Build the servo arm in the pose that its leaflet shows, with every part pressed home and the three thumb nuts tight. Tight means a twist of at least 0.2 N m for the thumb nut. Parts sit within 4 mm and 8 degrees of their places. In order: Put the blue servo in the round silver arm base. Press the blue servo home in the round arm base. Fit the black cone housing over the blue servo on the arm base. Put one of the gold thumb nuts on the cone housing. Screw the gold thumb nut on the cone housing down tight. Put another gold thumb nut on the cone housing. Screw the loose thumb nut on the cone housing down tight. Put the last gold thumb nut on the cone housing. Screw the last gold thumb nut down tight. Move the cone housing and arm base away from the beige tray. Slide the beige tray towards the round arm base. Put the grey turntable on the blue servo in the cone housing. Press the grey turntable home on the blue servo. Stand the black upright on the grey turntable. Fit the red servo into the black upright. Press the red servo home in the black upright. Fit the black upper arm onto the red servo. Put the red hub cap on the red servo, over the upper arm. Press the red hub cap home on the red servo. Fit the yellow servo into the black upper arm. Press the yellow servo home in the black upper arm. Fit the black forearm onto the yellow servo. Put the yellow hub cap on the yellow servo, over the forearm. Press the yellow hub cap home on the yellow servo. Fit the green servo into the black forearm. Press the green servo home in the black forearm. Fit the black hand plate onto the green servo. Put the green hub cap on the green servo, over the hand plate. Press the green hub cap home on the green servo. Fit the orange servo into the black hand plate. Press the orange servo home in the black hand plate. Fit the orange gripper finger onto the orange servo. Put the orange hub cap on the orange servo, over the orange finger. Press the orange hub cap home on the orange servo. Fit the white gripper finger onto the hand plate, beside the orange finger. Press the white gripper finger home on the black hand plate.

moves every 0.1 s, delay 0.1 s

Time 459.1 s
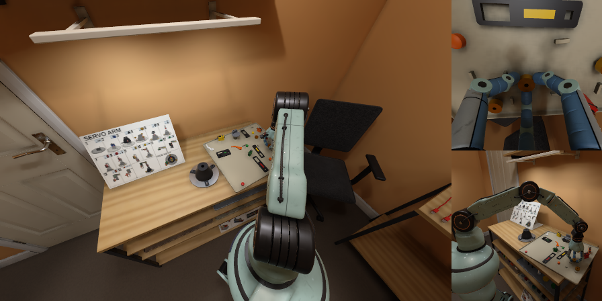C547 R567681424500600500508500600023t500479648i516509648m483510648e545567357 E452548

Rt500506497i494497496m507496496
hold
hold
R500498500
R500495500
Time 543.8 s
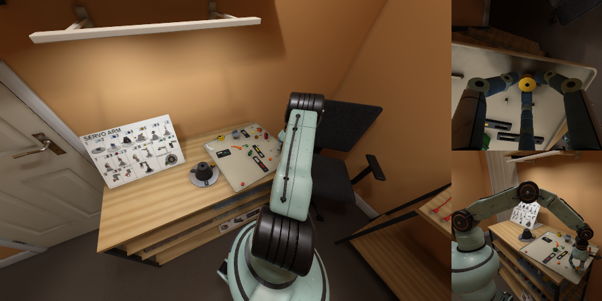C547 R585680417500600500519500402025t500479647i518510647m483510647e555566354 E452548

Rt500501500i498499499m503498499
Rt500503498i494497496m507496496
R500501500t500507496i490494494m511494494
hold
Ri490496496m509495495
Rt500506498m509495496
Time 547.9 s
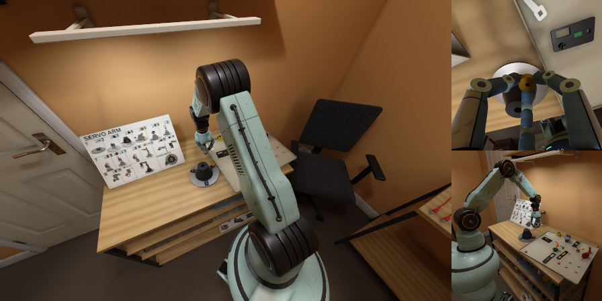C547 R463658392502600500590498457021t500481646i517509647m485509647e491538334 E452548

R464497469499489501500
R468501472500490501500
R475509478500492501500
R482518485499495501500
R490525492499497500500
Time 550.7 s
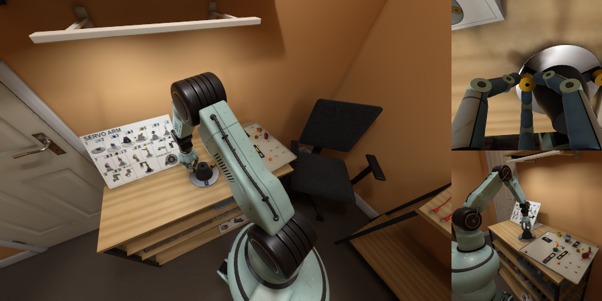C547 R444674375500600500597500476021t500481646i517510647m484509647e478544331 E452548

R500503500
R500505500
R500505500
R500504500
R500503500
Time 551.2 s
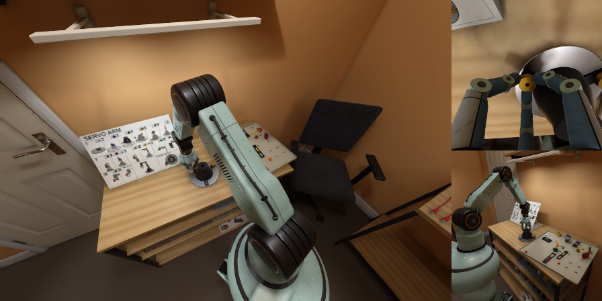C547 R444676375500600500597500476021t500481646i517510647m484509647e477546331 E452548

hold
R500502499
R500503499
R500500500m509497497
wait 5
Rt500504498i493496497m507497497
Rt500501499i497499499m502499499
Rt500499500i501501500m499501500
Rt500497500i503502500m497502500
Rt500496500i503502500m497502500
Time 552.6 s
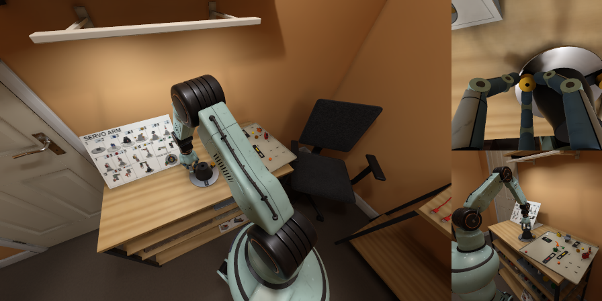C547 R444677375500600500597500476024t500480646i518510647m483510647e477546332 E452548

hold
Rt500499500m497502500
hold
Rm499501499
Rt500499500m500500499
hold
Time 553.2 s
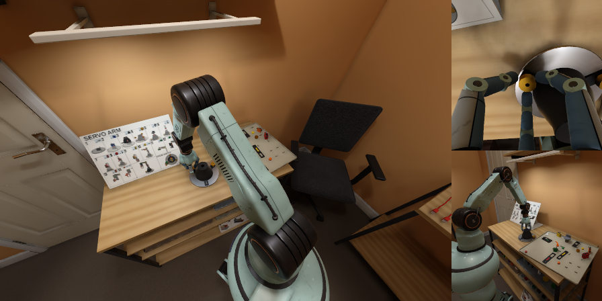C547 R444677375500600500597500476031t500476646i520512647m480512646e477546332 E452548

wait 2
R500497500
R500495500
R500493500500498499500
R500492500500495499500
R500494500500491500500
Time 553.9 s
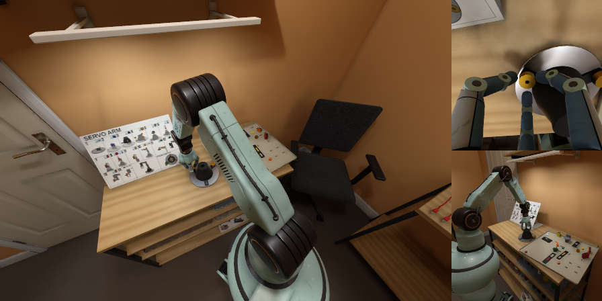C547 R444674375501600500598499478031t500476646i520512647m480512646e477545331 E452548

R501497500500487500500
R501499500500485500500
R500499500500484500500
R500499500500484500500
R500499500500484500500
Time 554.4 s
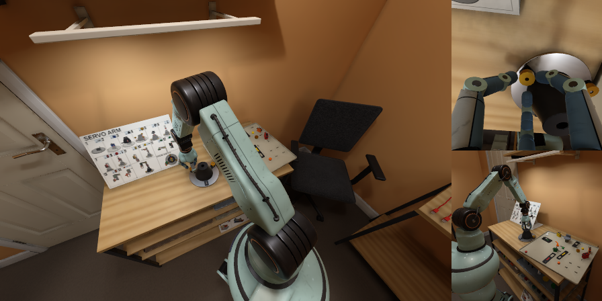C547 R445673375500600500600500504031t500476646i520512647m480512646e478544330 E452548

R500499501500484500500
R500499501500485500500
R500500500500487500500
R500500500500491500500
hold
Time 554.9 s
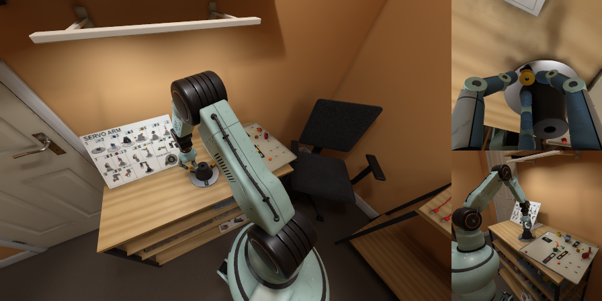C547 R445673375500600500595500531031t500476646i520512647m479511646e478543330 E452548

R501500500500499500500
Rm500502501
hold
Rt500504501i495497500m504500501
Rm505499500
Rt500504501i495497500m505498500
Rt500506500i495497500m505497500
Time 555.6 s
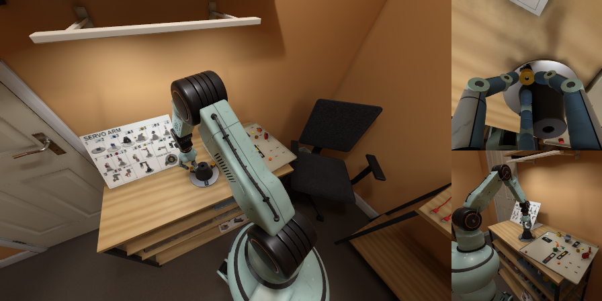C547 R445673375500600500594500533025t500479647i517510647m483510647e478543330 E452548

Rt500506500i495497500m505497500
Rt500506499i494497499m505497499
Rt500506499i495497499m505498499
Rt500508496i490494494m509495495
Rt500502500i499499500m502499500
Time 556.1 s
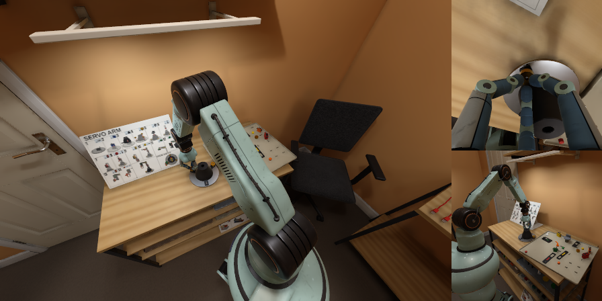C547 R445673375500600500594500533008t500488646i510506647m490506646e478543330 E452548

Rt500506497i492495495m508495495
Rt500507496i490494494m510495494
Rt500501500i497499499m503499499
Ri499500500m501500500
hold
Rt500498501i501501501m498501501
Rt500499501i502501501
Rm499501501
hold
R500501500
R500502500
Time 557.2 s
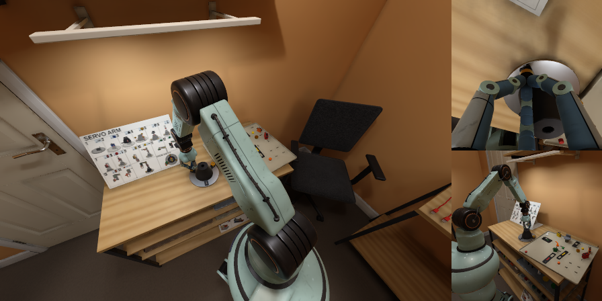C547 R445673375500600500594500533004t500490647i508505646m491505646e478543330 E452548

hold
R500502500499499500500
R500502500
R500502501500500500500
R500502500
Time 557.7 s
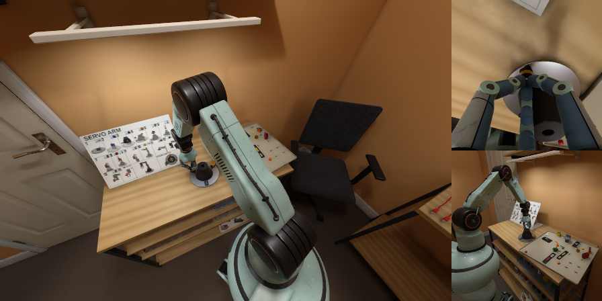C547 R445674375500600499594500534004t500490647i509505646m491505646e478544331 E452548

R500502500
R500500500
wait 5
R500503500500521500500
R500506500500543500500
R500507500500550500500
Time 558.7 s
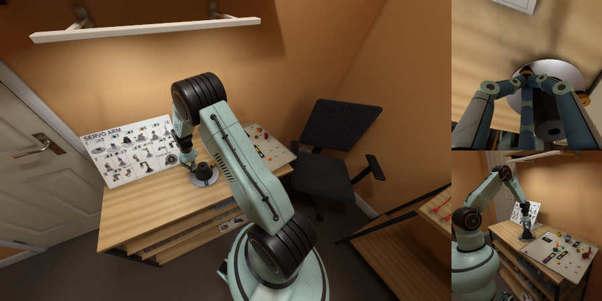C547 R445674375500600500599500512003t500491646i509505646m492505646e478544331 E452548

R500507500500551500500
R500506500500551500500t500499501
R501504500500543500500i500501501m499499501
R501500500499509500500t500498501
R501497500499471499500
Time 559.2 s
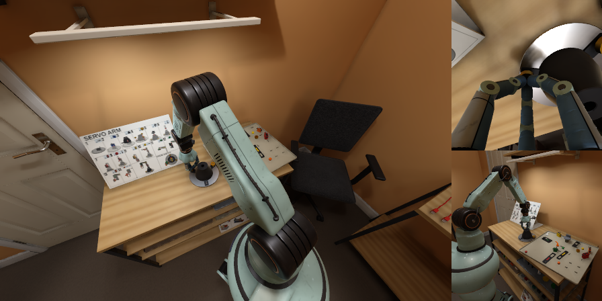C547 R445674375500600500576500435003t500490646i509505646m492505646e478544331 E452548

R500497500500453499500
R499498500500451500500t500501500
R500501500500449500500i500499500m501500500
R500503500500456500500
R500506500500492500500
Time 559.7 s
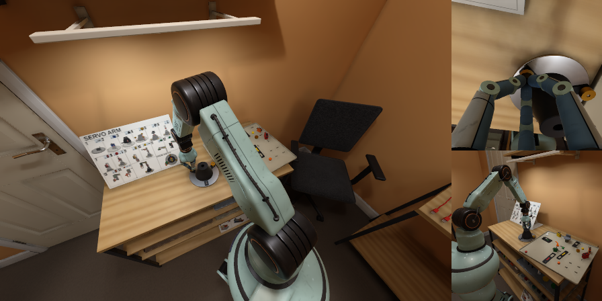C547 R445673375500600499599500516004t500490647i509505647m491505647e478544330 E452548

R500507500500530500500
R500507500500548500500
R500508500500552500500i500501500
R500506500500552500500t500499500
R501504500500545500500m499500500
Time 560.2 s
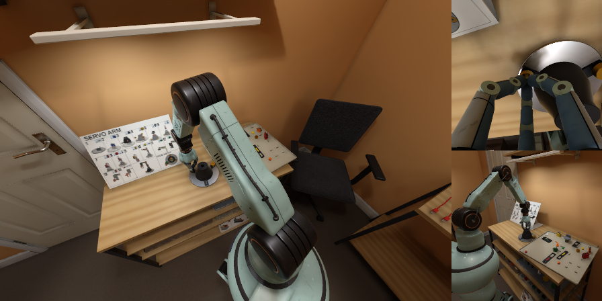C547 R444674375500600500590500457003t500491647i509505647m492505647e477544331 E452548

R501501500500509500500i499501500
R500497500500471500500
R500496500500454500500
R500498500500450500500
R500501500500449499500
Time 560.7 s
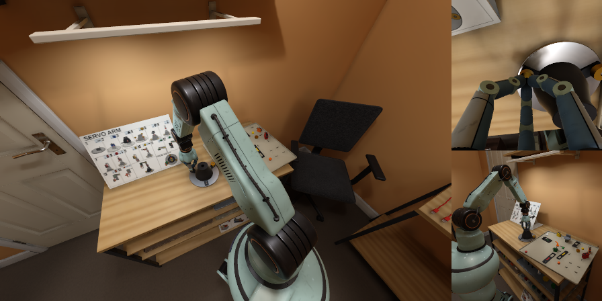C547 R445673375500600500598500480004t500490647i508505646m491505647e478543330 E452548

R500503501500457499500
R500506500500492500500
R500507500500530501500
R500507500500547500500
R500507500500552500500
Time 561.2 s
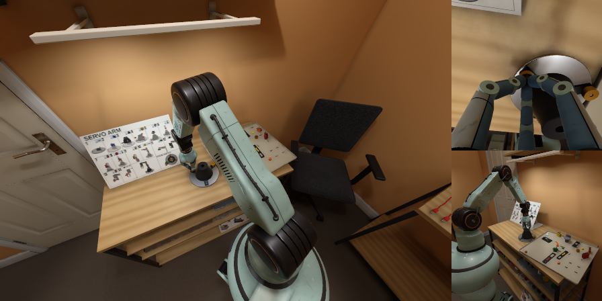C547 R444674375500600500600500495004t500490646i508505646m491505646e477544331 E452548

R500506500500553500500i500499500m500500501
R501504500499546500500
R501500500499509500500
R500497500500472500500i500500501
R500497500500454500500
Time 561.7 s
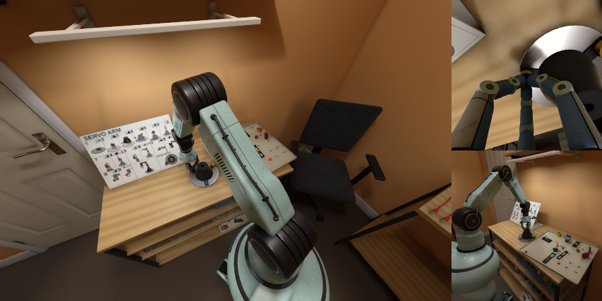C547 R445674375500600499584500446004t500490647i509505646m491505647e478544331 E452548

R500498500500450500500
R500501500500450500500
R500503500500457500500i500500499m500500499
R500506500500493500500
R500507500500530500500
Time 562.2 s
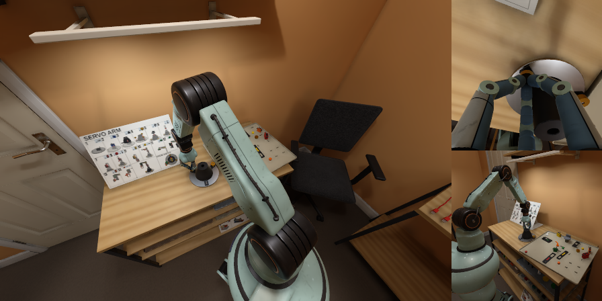C547 R445674375500600499597500524004t500490647i509505647m491505647e478544331 E452548

R500507500500548500500
R501507500500551500500m500500501
R501506500500551500500t500502499i497499499m502498499
R501504500499545499500t500505498i493496497m506496497
R501500500499509499500t500509496i489494494m510494494
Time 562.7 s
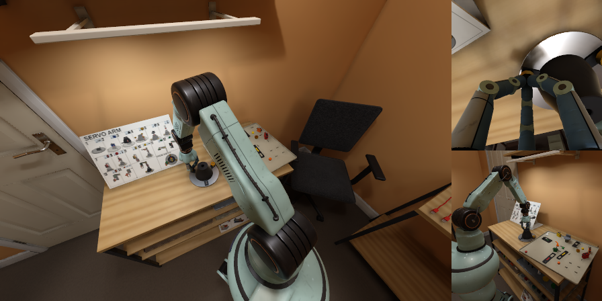C547 R444674375500600500582500442002t500491646i508504646m492505646e478544331 E452548

R501496500500472499500
R500495500501454500500t500498502i502502502m498501502
R500498500500451500500
R500501500500449500500t500498501i502501501m498501501
R500504500500456500500
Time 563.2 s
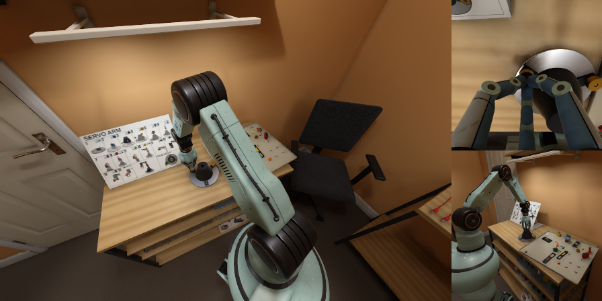C547 R445673375500600500600500498002t500491647i508505647m492505647e478544330 E452548

R500506500500492500500
R500507500500530500500
R500507500500547500500
R500507500499551500500
R501506500499552500500
